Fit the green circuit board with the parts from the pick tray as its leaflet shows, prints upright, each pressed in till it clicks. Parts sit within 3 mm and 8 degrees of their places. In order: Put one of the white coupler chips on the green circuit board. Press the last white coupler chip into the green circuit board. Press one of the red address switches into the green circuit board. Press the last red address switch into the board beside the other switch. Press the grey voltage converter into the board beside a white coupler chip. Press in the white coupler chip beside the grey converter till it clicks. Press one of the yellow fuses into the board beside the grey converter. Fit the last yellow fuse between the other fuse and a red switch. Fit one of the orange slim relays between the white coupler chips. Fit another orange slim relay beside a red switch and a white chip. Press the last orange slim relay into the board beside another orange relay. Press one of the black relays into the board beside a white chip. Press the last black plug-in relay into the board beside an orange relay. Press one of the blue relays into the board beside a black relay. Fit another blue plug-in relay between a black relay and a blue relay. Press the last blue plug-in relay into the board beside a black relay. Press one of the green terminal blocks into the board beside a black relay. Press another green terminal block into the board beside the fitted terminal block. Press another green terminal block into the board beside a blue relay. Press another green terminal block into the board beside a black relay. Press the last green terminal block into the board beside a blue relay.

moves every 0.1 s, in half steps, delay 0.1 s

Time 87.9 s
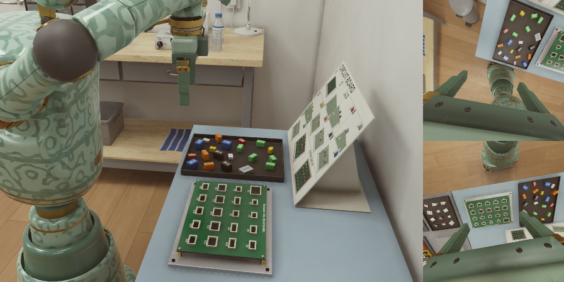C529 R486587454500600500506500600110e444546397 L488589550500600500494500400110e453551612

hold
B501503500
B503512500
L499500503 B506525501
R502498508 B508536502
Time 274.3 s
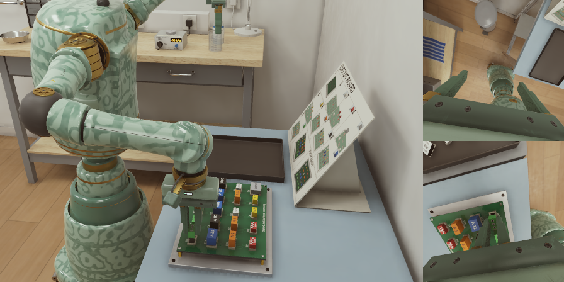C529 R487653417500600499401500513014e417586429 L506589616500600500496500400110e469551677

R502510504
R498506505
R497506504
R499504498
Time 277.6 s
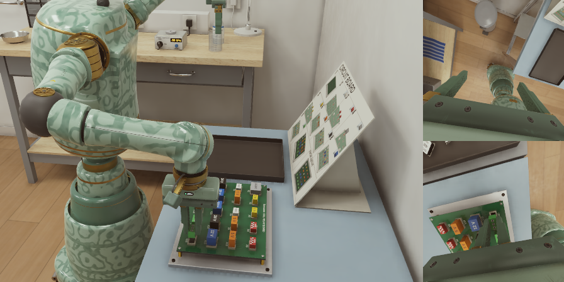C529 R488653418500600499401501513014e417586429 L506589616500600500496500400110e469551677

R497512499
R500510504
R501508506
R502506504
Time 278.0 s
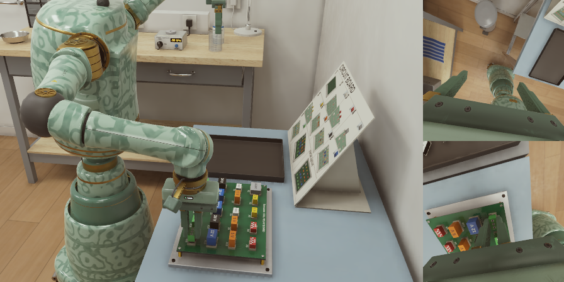C529 R487655417500600499401500513014e418586429 L506589616500600500496500400110e469551677

R498506501500500500500
R497508499
hold
R499510498
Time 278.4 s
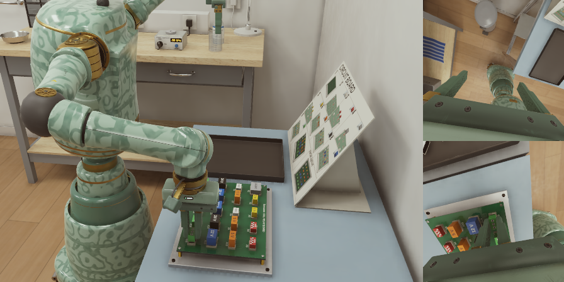C529 R487655418501600499401501513014e418586429 L506589616500600500496500400110e469551677

hold
R500512500
R501516502
R500526500
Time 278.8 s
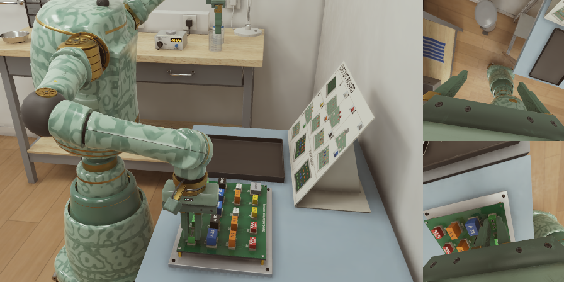C529 R487656418501600498401501513014e418586429 L506589616500600500496500400110e469551677

R500528500
hold
R500520500
R500512500
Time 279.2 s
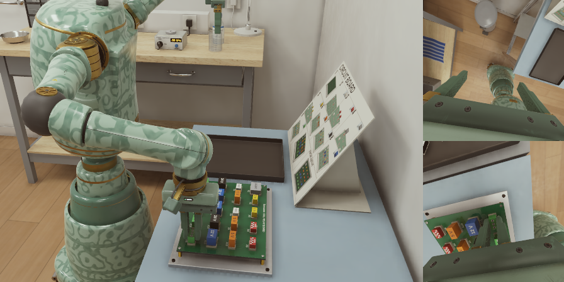C529 R487656418501600498401501513014e418586429 L505589616500600500496500400110e469551677

R500508500
R500502500
R501500502
R501498502
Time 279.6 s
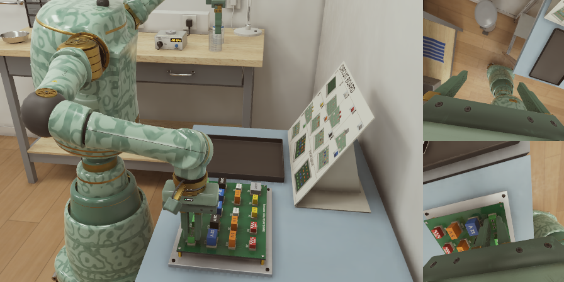C529 R487656418500600499401500513014e418586429 L506589616500600500496500400110e469551677

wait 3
R501496502
hold
hold
R501496502500500500510
R501496502500500500509
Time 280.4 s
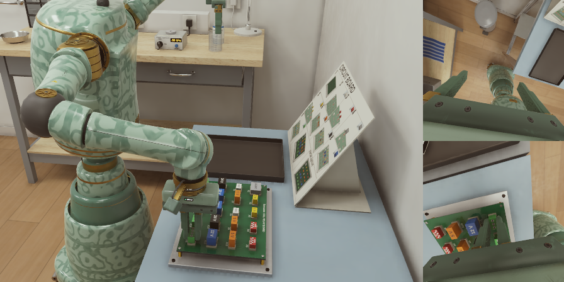C529 R487656418500600499401500513014e418586429 L506589615500600500496500400110e469551677

hold
hold
R497488499
R497466499
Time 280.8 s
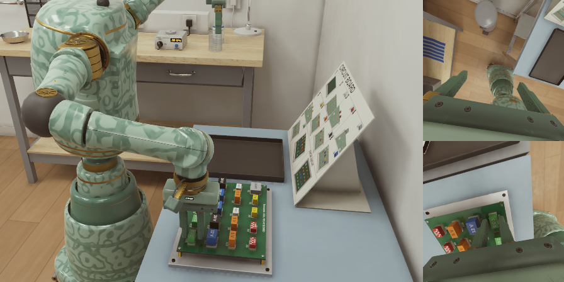C529 R488656418500600499401500513023e418586429 L506589616500600500496500400110e469551677

R494448511500504500500
R488440532500510500500
R481442558501512502540
R472446577501514502540
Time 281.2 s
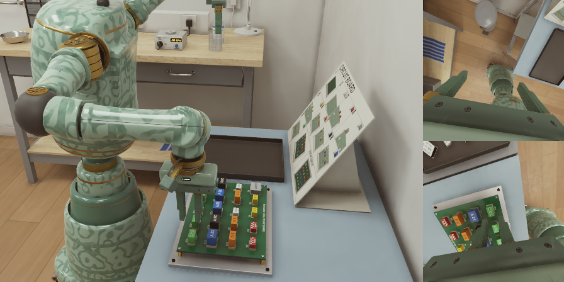C529 R486645422501600498402501518023e415585429 L506589616500600500496500400110e469551677

R470452591501516502540
R467456595501516502540
R466460598501516502540
R465462600503516501516
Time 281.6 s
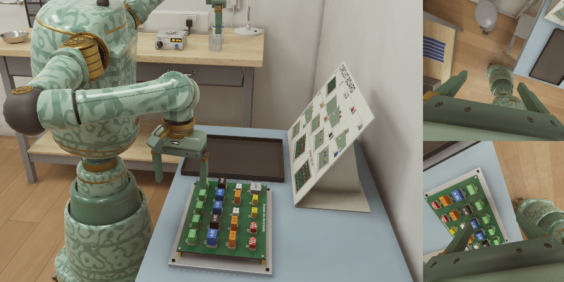C529 R480634441500600498404501529105e410585429 L506589616500600500496500400110e469551677

R467468595503516501500
R471478584501516502500
R476488571501514502500
R481496558503514501500
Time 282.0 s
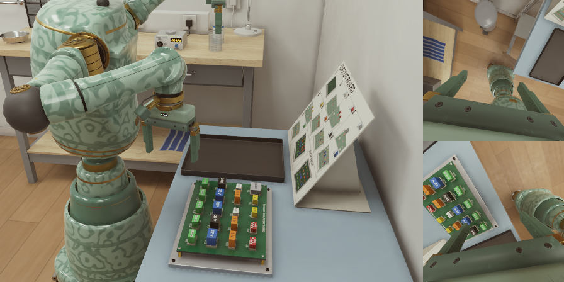C529 R474629460501600498408501540110e410584429 L506589616500600500496500400110e469551677

R485500543503512501500
R490500527
R495500513501502502500
hold
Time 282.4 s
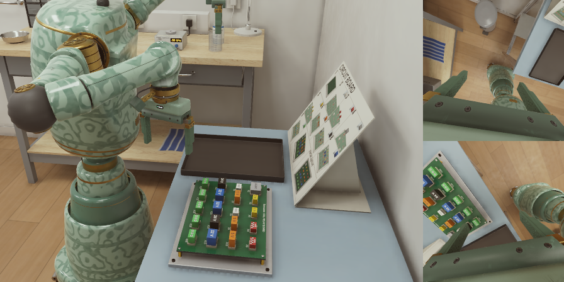C529 R471628468500600499411501546110e412584429 L506589616500600500496500400110e469551677

hold
R498500501
hold
hold
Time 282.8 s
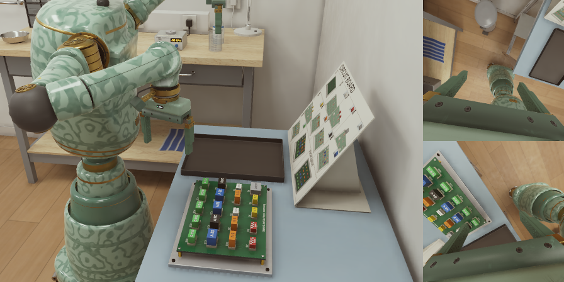C529 R471628468500600499411500546110e413584429 L506589616500600500496500400110e469551677

hold
hold
hold
hold
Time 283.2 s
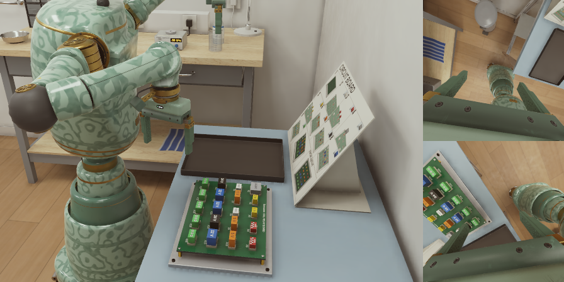C529 R471628468500600499411500546110e413584429 L506589616500600500496500400110e469551677

done
